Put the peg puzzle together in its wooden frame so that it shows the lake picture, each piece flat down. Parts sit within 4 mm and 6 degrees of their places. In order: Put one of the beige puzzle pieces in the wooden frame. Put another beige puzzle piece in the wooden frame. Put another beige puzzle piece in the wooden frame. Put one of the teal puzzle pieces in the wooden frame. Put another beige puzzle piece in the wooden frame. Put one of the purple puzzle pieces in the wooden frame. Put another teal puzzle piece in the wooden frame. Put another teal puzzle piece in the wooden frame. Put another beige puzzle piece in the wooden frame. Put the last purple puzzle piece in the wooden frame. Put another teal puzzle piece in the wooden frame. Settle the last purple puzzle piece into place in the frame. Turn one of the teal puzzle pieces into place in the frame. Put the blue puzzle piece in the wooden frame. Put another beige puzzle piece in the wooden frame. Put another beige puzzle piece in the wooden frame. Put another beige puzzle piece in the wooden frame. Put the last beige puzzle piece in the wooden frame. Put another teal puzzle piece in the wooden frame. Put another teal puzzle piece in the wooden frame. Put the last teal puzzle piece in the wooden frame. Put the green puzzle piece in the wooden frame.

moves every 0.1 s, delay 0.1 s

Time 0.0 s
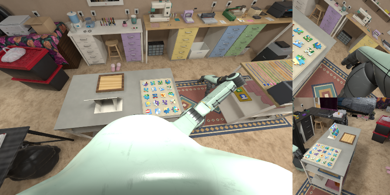C560 R620669373499600502487498599115t519487648i527625649m505626650r484626645e561629291 E492560

hold
E492499
E471498
E441496
E408494
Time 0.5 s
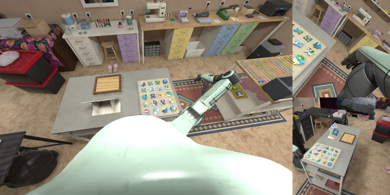C559 R605669384499600502477498597115t519487648i527625649m505626650r484626645e554629297 E486559

E380492
E360490
E351490
E351490
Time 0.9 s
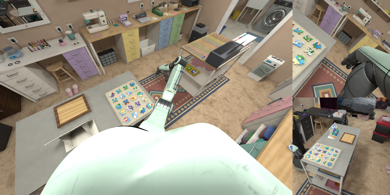C557 R507670416498600501428498569115t519487648i527625649m505626650r484626645e511630315 E453557

E362490
E383492
E412494
E447496
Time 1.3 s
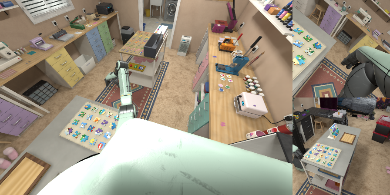C555 R410671392498600500402498522115t519487648i527625649m505626650r484626645e466631308 E422555

hold
hold
hold
hold
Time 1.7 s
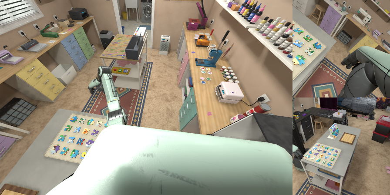C554 R396671383498600500401498513115t519487648i527625649m505626650r484626645e459631305 E417554

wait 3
Ri499500500m500494500r500499500
Ri496500500m500466495r500479501
Ri494500500m501437471r500444487
Ri494500499m502440450r502427452
Rm503465449r503450440
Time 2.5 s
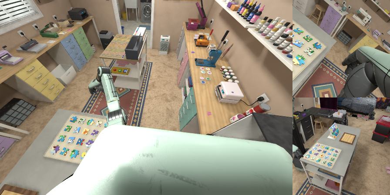C554 R396671383498600500401498513093t519487648i522625649m505573632r483583640e459631305 E417554

Rm502489469r502480455
Rr501497482
Rr501499492
Rt500501500i499500500m500500499r500501495
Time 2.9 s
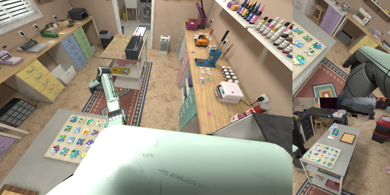C554 R396671383498600500401498513080t519487647i520620650m508552591r486547584e459631305 E417554

R501500497t500504501i499497500
R502501493t500508501i500494500
R505502486500499500500t500510501i500491500
R507503480500498500500t500511500i500490499
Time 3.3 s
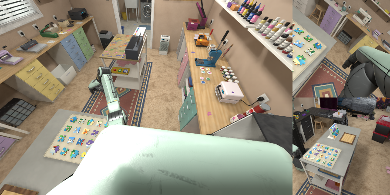C554 R397671381498600500401498513071t520493649i519614650m508553590r486548580e460634302 E417554

R509504474500497500500t500510500i500490500
R510505467499497500500t500510500i500490500
R512506463499497500500t500510500i500490500
R513506461500497500500t500511500i500489500
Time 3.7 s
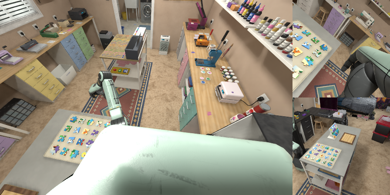C554 R401673368498600500400498509051t520506649i520601650m508553590r486549580e464644292 E417554

R514506460499496499500t500511500i500489500
R515506459499496499500t500510500i500489500
R514506459499497500500t500510500i501489500
R513506459499497500500t500510500i500494500
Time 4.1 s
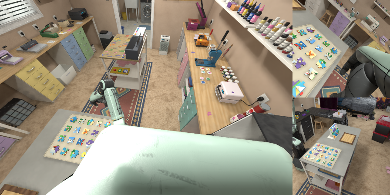C554 R407675351498600501400498504032t520519649i520587650m508552590r486549580e470654279 E417554

R512506462499496499500t500510500i500495500
R512505466499496499500t500502499i500495499m500500499
R510504473t501512497i502483496m500500497r500500497
R508504479498498500500t500501500i500499500m499500500r501500500
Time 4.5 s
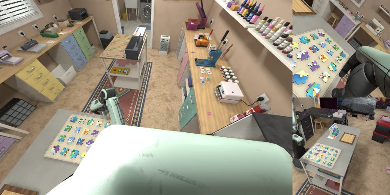C554 R413677335498600501400498499019t520528648i520580650m508552589r486549580e474660267 E417554

R505503485t499502501i499504501m500500501
R503501491t500506499i500497499m500500499r500500499
R501500496t500500501i500503500m500500501r499500500
Rm500500501
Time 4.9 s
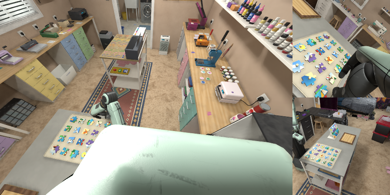C554 R415678329498600499400498498009t520535648i521574649m508552588r487549579e475661264 E417554

Rt500496501
Ri499503501
R500500499
R499500496
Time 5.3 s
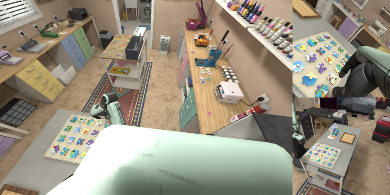C554 R415678329498600499400498498016t520532649i520581650m508553590r486548579e475661264 E417554

R497500493
R494500487
R492499480500499500500
R489499472
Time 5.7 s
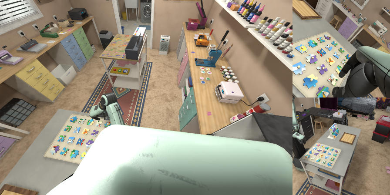C554 R413678325498600499400498498016t520532649i520581650m508553590r486548579e475662260 E417554

R488499465500499500500
R487499460
R487499458500499500500
R487499457
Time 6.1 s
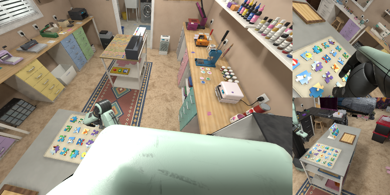C554 R408678309498600500400498496016t520532649i520581650m508553590r486548579e477665250 E417554

R488498456500499500500
R490498456
R491499456499499500500
R491499456
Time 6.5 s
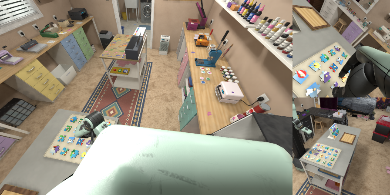C554 R403677289499600500400499495016t520532649i520581650m508553590r486548579e481666240 E417554

R492499456499499501500
R493499456
R493499456499499500500
R493499455
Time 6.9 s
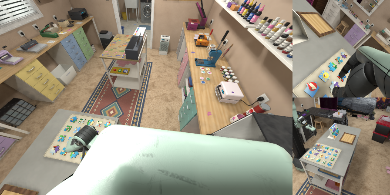C554 R399677270499600500400499494016t520532649i520581650m508553590r486548579e487667233 E417554

R493499455500499500500
R494499455500498501500
R495499455499498501500
R496500456
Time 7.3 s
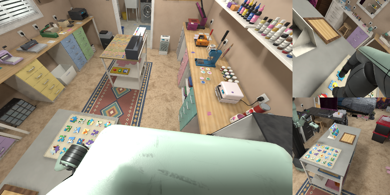C554 R396676250499600501400499492016t520532649i520581650m508553590r486548579e493667231 E417554

R496500456
R498499455499499500500
R500499455
R502499455
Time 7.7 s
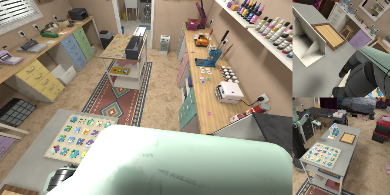C554 R395676230499600500400499491016t520532649i520581650m508553590r486548579e495667232 E417554

R503499455499499501500
R505499455
R507499456499499500500
R508499456
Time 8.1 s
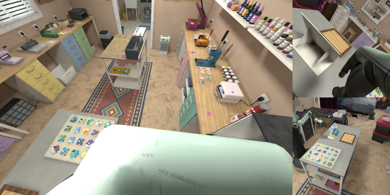C554 R397675210498600501400498491016t520532649i520581650m508553590r486548579e494667234 E417554

R509499456499499499500
R510499456
R510499456499498500500
R512499457
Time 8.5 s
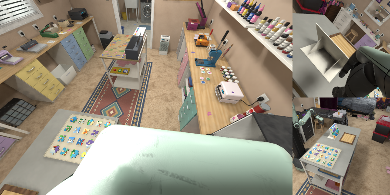C554 R401675190499600500401499490016t520532649i520581650m508553590r486548579e489667233 E417554

R514499458
R517499459499499499500
R520499460
R523498462499499500500
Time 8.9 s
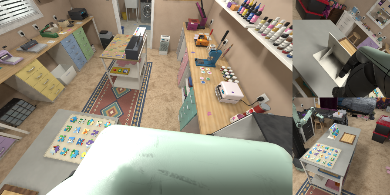C554 R408675172499600500401499488016t520532649i520581650m508553590r486548579e484667228 E417554

R527498464499498500500
R528498465
R528498467
R528499471500499499500
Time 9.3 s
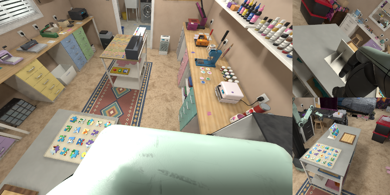C554 R420674156498600500401498487016t520532649i520581650m508553590r486548579e483666222 E417554

R528500474
R524500479500499499500
R519499484
R513500490
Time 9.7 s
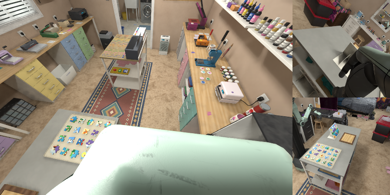C554 R431674145498600500401498486016t520532649i520581650m508553590r486548579e483665217 E417554

R508500493
hold
hold
hold
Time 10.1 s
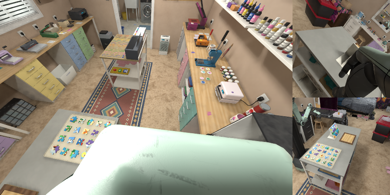C554 R434674143498600500401498485016t520532649i520581650m508553590r486548579e484665215 E417554

E505501
E523501
E550502
E581503
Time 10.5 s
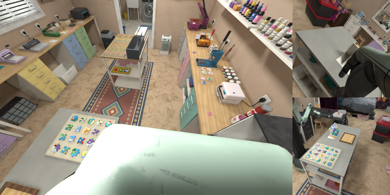C555 R430674146499600500400499491016t520532649i520581650m508553590r486548579e483665216 E420555

E610504
E634505
E649505
E655505
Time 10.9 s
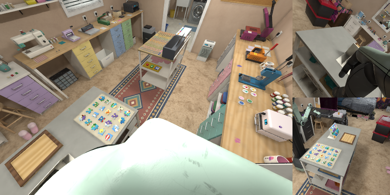C556 R398673189499600500408499538016t520532649i520581650m508553590r486548579e478665227 E448556

E652505
E640505
E619504
E591503
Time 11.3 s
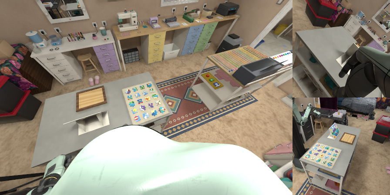C557 R394673260499600501450499586016t520532649i520581650m508553590r486548579e480664242 E485557

E557502
hold
hold
hold
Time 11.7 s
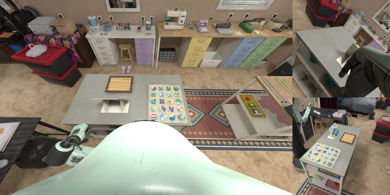C557 R405673286500600501473499596016t520532649i520581650m508553590r486548579e483664247 E500557

hold
hold
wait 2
B500500498
B500500495
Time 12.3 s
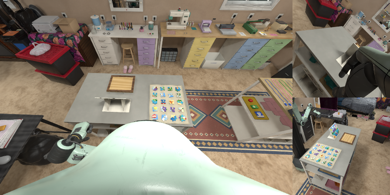C557 R405673287500600501474499596016t520532649i520581650m508553590r486548579e483664247 E500557

B499500490
B499500485
B499500480
B499500475
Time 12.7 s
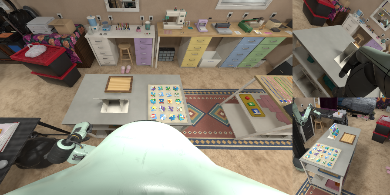C557 R405673287500600501474499596016t520532649i520581650m508553590r486548579e483664247 E500557

B498500471
B498500467
B498500463
B497500459
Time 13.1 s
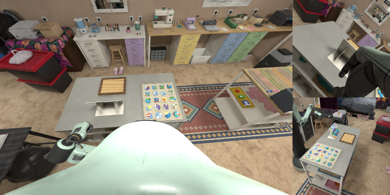C557 R405673287500600501474499596016t520532649i520581650m508553590r486548579e483664247 E500557

B497500455
B497500452
B497500448
B497500445
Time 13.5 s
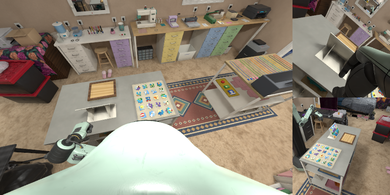C557 R405673287500600501474499596016t520532649i520581650m508553590r486548579e483664247 E500557

B497500442
R501500501 B496500439
B496500437
R500499500 B496500435
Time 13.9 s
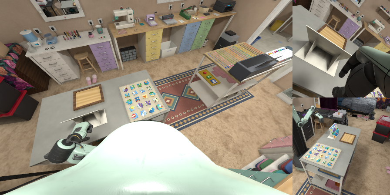C557 R405673287500600501474499596016t520532649i520581650m508553590r486548579e483664247 E500557

B496500434
R500500500 B496500432
B496500431
B495500430
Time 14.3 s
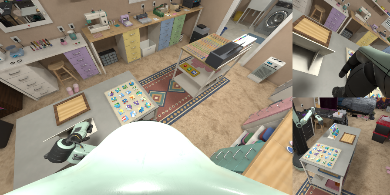C557 R405673287500600501474499596016t520532649i520581650m508553590r486548579e483664247 E500557

B495500430
B496500429
B496500429
B496500431
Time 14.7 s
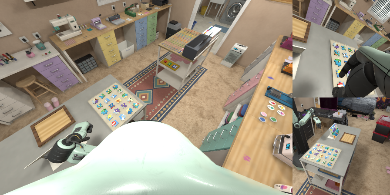C557 R405673287500600501474499596016t520532649i520581650m508553590r486548579e483664247 E500557

B496500432
B496500432
B496500434
B496500436
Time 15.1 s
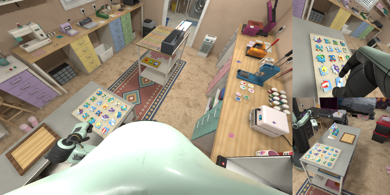C557 R405673287500600501474499596016t520532649i520581650m508553590r486548579e483664247 E500557

B496500438
B496500440
B496500443
B496500446
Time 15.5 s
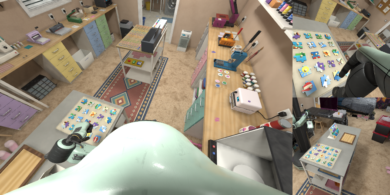C557 R405673287500600501474499596016t520532649i520581650m508553590r486548579e483664247 E500557

B497500450
B497500453
B497500457
B497500460
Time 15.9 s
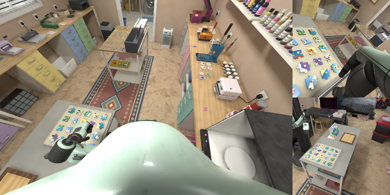C557 R405673287500600501474499596016t520532649i520581650m508553590r486548579e483664247 E500557

R500500499 B498500464
B498500468
B498500473
R499500500 B499500478
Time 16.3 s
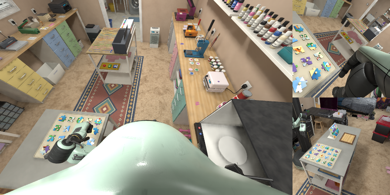C557 R405673287500600501474499596016t520532649i520581650m508553590r486548579e483664247 E500557

B499500482
B499500487
B499500492
B500500496
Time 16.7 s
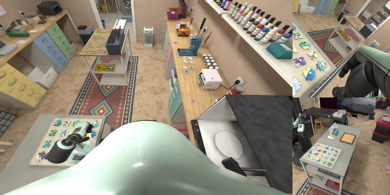C557 R405673287500600501474499596016t520532649i520581650m508553590r486548579e483664247 E500557

hold
R500500500
hold
hold
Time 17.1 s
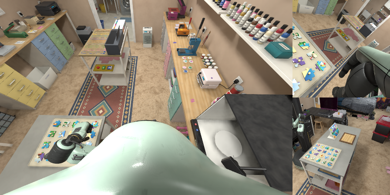C557 R405673287500600501474499596016t520532649i520581650m508553590r486548579e483664247 E500557

B501500500
B505500500
B512500500
B519500501
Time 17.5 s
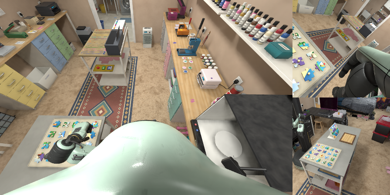C557 R405672287500600502474498596016t520532649i520581650m508553590r486548579e483664248 E500557

B526500501
B533500501
B539500501
B544500501
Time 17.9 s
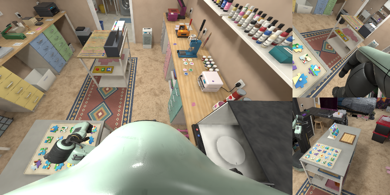C557 R405673287500600501474499596016t520532649i520581650m508553590r486548579e483664247 E500557

B548500501
B553500501
B557500501
B560500501
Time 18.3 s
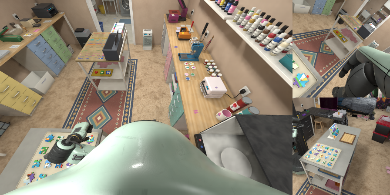C557 R405673287500600501474499596016t520532649i520581650m508553590r486548579e483664247 E500557

B561500500
B563500500
B563500500
B563500500
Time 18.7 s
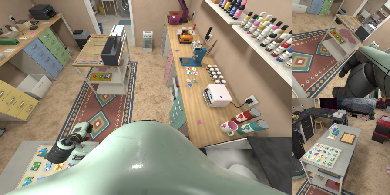C557 R405673287500600501474499596016t520532649i520581650m508553590r486548579e483664247 E500557

B562500500
B560500500
B557500500
B553500500
